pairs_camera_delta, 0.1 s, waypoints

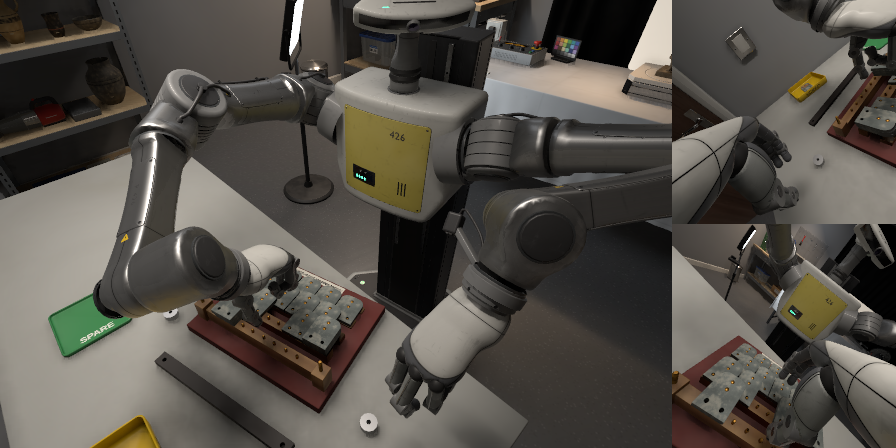R -107 123 622, 7 72 69, 52 -62 59, 62, tips 12 11 134, 26 90 136, 7 90 135, -11 44 68. L 109 199 477, 3 77 64, 79 -41 45, 35, tips 14 -25 134, 25 -76 135, 7 -77 135, -11 -43 71. Base. Camera 589, -4 -77 -64

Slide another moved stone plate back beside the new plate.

R: position x=-61 y=-5 z=+14 rotation rx=+1.2 ry=+1.2 rz=-0.2 thumb thumb_x=+0 thumb_y=+0 thumb_z=+0 index index_x=+1 index_y=-1 index_z=+0 middle middle_x=+0 middle_y=+1 middle_z=+0 ring ring_x=+0 ring_y=-1 ring_z=+3 | L: position x=-1 y=-1 z=+0 grip=+1 thumb thumb_x=+0 thumb_y=+0 thumb_z=-1 index index_x=+0 index_y=+0 index_z=+0 middle middle_x=+0 middle_y=+0 middle_z=-1 ring ring_x=+0 ring_y=+0 ring_z=+0 | base forward=+0 left=+0 turn_left=+0.0
